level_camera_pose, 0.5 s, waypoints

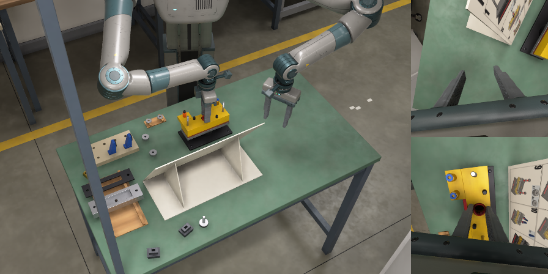R 28 1398 1279, 0 100 0, 24 0 -97, 30. L 289 1319 1194, 0 100 0, -85 0 53, 68. Base. Camera 1506, 1 77 64, 100 -2 0
R507850570500600500524500403030 L572830549500600500415500553068 B500500500

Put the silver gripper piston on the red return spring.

R507849570500600500524500403045
